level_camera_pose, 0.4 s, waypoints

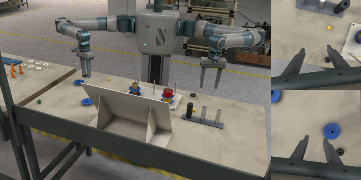R -308 703 1473, 0 100 0, -72 0 70, 48. L 429 647 1234, 0 100 0, -100 0 5, 72. Base. Camera 787, 1 48 88, 100 -2 0
R423676618500600500428500570048 L607662559500600500400500505072 B500500500

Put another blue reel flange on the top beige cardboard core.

R407682625500600500427500569048
